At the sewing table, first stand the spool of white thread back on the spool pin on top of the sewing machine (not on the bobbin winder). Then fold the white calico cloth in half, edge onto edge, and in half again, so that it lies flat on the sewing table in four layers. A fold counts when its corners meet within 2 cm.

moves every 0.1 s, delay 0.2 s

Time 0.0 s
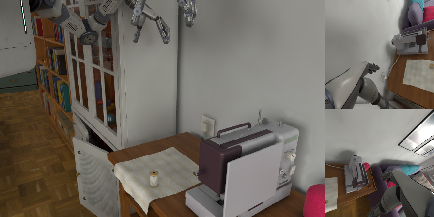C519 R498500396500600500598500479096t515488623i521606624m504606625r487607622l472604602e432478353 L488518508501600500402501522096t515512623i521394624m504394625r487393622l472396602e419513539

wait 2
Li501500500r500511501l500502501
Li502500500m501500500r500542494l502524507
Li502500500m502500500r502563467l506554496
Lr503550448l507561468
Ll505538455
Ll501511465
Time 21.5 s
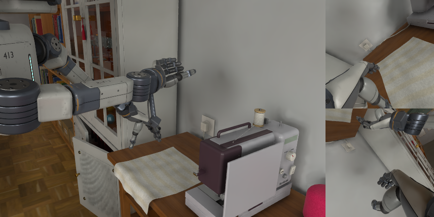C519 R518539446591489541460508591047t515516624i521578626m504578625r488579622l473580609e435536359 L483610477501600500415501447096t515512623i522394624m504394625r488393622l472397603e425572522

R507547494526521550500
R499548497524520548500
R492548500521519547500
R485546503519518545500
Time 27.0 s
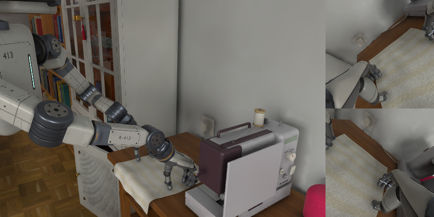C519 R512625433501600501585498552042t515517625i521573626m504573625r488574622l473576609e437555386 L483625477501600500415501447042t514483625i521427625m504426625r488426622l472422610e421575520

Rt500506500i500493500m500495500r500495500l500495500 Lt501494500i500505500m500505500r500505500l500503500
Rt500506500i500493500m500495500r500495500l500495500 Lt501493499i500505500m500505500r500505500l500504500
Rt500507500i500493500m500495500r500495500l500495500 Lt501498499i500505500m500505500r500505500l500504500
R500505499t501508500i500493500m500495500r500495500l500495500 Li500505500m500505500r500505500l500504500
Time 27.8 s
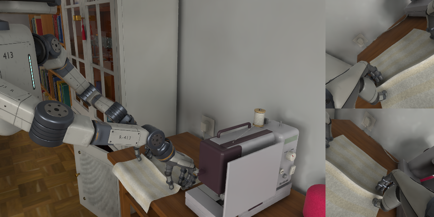C519 R512625433501600501585498552024t514522625i521559626m504562625r488562622l473564609e437555386 L483625477502600500415502447028t514480624i521437625m504437625r488438622l472430610e421576520

Rt500507500i500494499m500495500r500494500l500495500 L498503500i500506500m500505500r500506500l501506500
R500504499t501508499i500495498m500494499r500494500l500495500 Li500506500m500505500r500506500l500506500
Rt501508500m500494500r500494500l500495500 L499503500i500506500m500505500r500506500l500506499
Rt500508500m500495500r500495500l500495500 Li500506500m500505500r500506500l500506499
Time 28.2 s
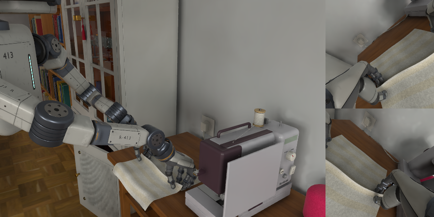C519 R512625433501600501585498552009t514529625i521550626m504555626r488554622l472557609e437555386 L483625477502600501415502447021t515480624i521443626m504444625r488446622l473439610e421576520

R499503499t500502500i500499500m500495500l500495500 Li500507499m500505500l500506500
Rt501513496i499495499m500497499 Lt500495500i500503499m500501499l500506500
R500503499t503527489i498487494m501494496 L499502500t501481497i499508497m500503498
Rt505538481i497481490m501491494 Lt503468491i499513494m500506496
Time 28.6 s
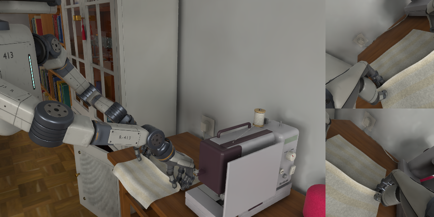C519 R512624433502600501585498552000t515534626i521549625m504549626r487548622l472550609e437555385 L483625477502600501415502447014t515480624i521450625m504451625r488453622l472446609e421576520

R500502499i498480490 L500501500t504465487i498518491m501509496
R500496499 L500495500t503470488i499517491m501508497
R500488499 L500487500t504471487m501508497
R500483499e504489490 L501482500t503470487e506494504
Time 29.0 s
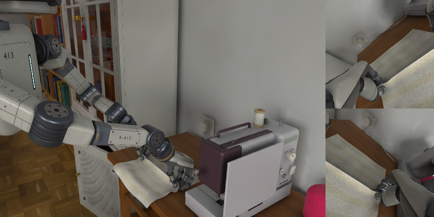C519 R512625433502600501585498552000t515537624i521548625m505548625r488547622l472549609e437555385 L483625477501600501415501447000t515467623i519454624m504454623r488453622l472451609e421576520

R500483499 L500482500t503470486
R500489500t504536482m500491495 L500489500t503469486
hold
R500499500
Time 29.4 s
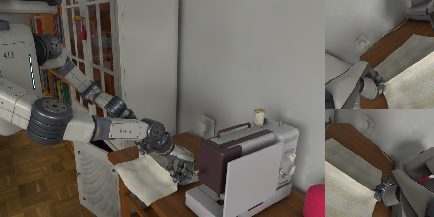C519 R512619433502600501585498552000t515537624i522548625m505548625r488547622l472549609e438552381 L483619477501600501415502447000t516465623i521453624m503457623r488453622l472451609e423574521

L500500500
Rm502492496
hold
R502493501501500499500 L501493502501500499500
R504483503502500497500 L503483504502500497500
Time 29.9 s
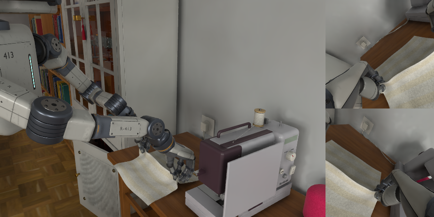C519 R512617433502600501585498552000t515538624i522549625m503546624r488547622l472549609e438551381 L483618477501600501415502447000t516465623i521453625m503457623r488453622l472451609e423574521

R506473505502500496500 L506473506502500496500
R507467506503500495500 L507467508503500495500
R509465507504500494500 L508465509504500494500
R510466508504500494500 L509466510504500494500
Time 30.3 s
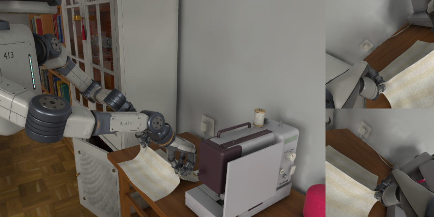C519 R513610434505600503585494552000t515537624i522549625m503545624r488547622l472549609e439549379 L485611479505600503415506447000t516465623i521453625m503457623r488453622l472451609e424572522

R513469509503500495500 L513469511504500495500
R516473511503500495500 L516473513504500495500e510487506
R520477513504500495500 L519477516503500495500
R522482515503500495500 L520483517503500496500
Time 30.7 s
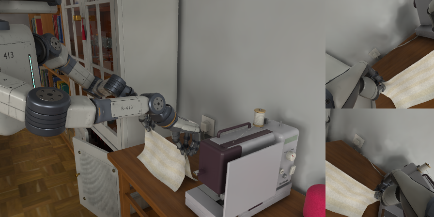C519 R518596438514599508584484552000t515537624i522549625m503545624r488547622l472549609e440545377 L489596483514599508416516448000t516465623i521453625m503457623r488453622l472451609e428568524

R523485515503500495500t504536482 L522486518503500496500
R523488515503500495500 L522488517503500495500
R514499508503500494500e502496514 L513498511503500495500
R499513498503501494500e498507487 L499512502504500494500
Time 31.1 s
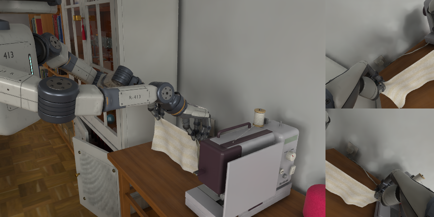C519 R527587445521597513583476551000t515537624i522549625m503545624r488547622l472549609e443541387 L498587490520597513417524449000t516465623i521453625m503457623r488453622l472451609e431563527

R489520490503501494500e494516472 L489519494504500494500
R484520487503500495500 L484520490503500495500
R480519486503500495500 L480519488503500495500
R478517485503500495500 L478517487504500496500
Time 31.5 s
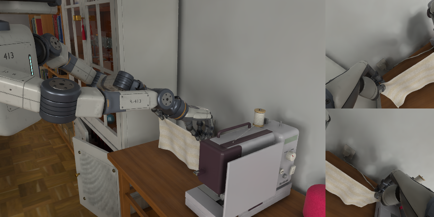C519 R529590446529594517580466549000t515538625i522549625m503545624r488547622l472549609e442543386 L500590491529594517420534450000t517465623i521453625m503457623r488453622l472451609e429564527

R477516484503500496500 L477517487504500496500
R478516484503500496500 L476517486503500496500
R478517484503500496500 L476518486503500496500
R477518484503500496500 L477518486503500496500
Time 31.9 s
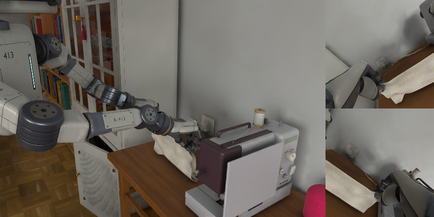C519 R520596441536591522578458548000t515538625i522549625m503545624r488547622l472549609e435553373 L492597486535591522423542452000t517465623i521453625m503457623r488453622l472451609e425569525

R478519484502500496500 L477519486502500496500
R479521485502500496500 L477521486502500496500e480518486
R480522486502500496500 L479523487503500497500e472521483
R481523487502500497500 L480524489503500497500e469519483
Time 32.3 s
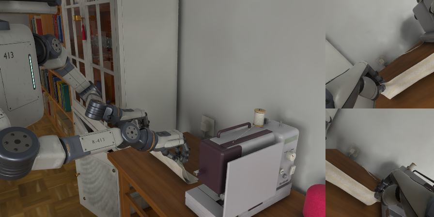C519 R512602435541588525575452546000t515538625i522549625m503545624r488547622l472549609e424564365 L484602481541588525425548454000t517465623i521453625m503457623r488453622l472451609e420575521

R482524488502500497500 L481524489502500497500e469516483
R483525488501500497500 L482525489502500498500e472513484
R483523488501500498500 L482523490502500498500
R484520489501500498500 L482520490501500497500
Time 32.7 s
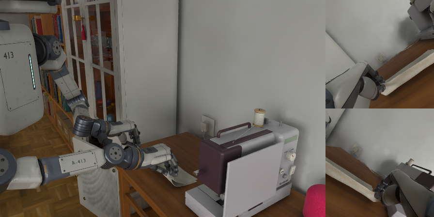C519 R503613430546584528572446544000t515538625i522549625m503545624r488547622l472549609e413573362 L474613475546584528428554455000t517465623i521453625m503457623r488453622l472451609e408583514

R486516490501500497500 L484516490501500498500e486506490
R486513490501500498500 L485514491501500498500e482506488
R490508492501500499500 L490509494501500499500e486504492
L495504498e493501497
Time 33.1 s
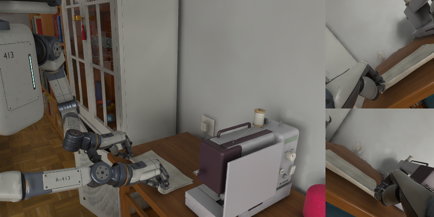C519 R496621426549582530570443543000t515538625i522549625m503546624r488547622l472549609e403579362 L468621471549582530431557456000t516465623i521453625m503457623r488453622l472451609e401586509

hold
R500501499
hold
Rt503529486i497485493m502497497r499504500l499504501 Lt502476489i498513493m501501498r499496500l499497501
